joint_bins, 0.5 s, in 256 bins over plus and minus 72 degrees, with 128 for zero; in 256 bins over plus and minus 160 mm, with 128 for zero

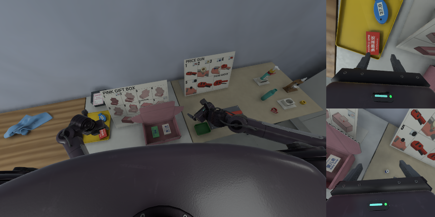R joints 3 75 -51 122 -1 -32 45, 433 -245 176, 65 19 -73, 54 -79 28, 110. L joints -8 -2 38 102 -61 -83 44, 364 379 98, 13 4 -99, 35 -94 0, 60. Torso joints 945. Base. Camera 118 -7 797, 47 -4 -88, -8 -100 0

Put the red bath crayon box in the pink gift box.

128 128 128 128 128 128 128 255 130 137 128 117 133 135 126 139 128 128 128 128
